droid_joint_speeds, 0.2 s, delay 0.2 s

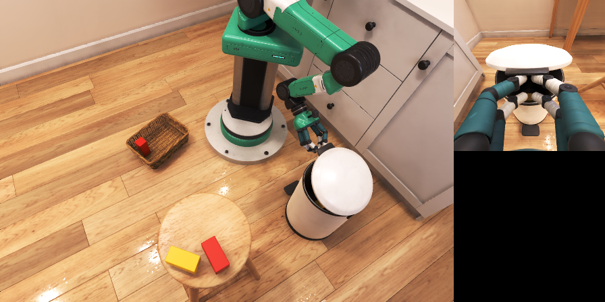R joints -55 89 136 8 -107 96, 333 329 436, 62 64 -46, 72 -69 0, 7, tips 18 -11 147, 18 11 147, -18 11 146, -18 -11 147. Torso joints 531. Camera 980 121 1300, -52 -12 -84, -26 97 2

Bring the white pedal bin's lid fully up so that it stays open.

[0.14, -0.73, 0.04, -0.21, 0.80, -0.18, 0.95, 0.000, 0.000, 0.000, 0.000, 0.000, 0.000, 0.000, 0.000, 0.000, 0.000, 0.000, 0.000, 0.000]
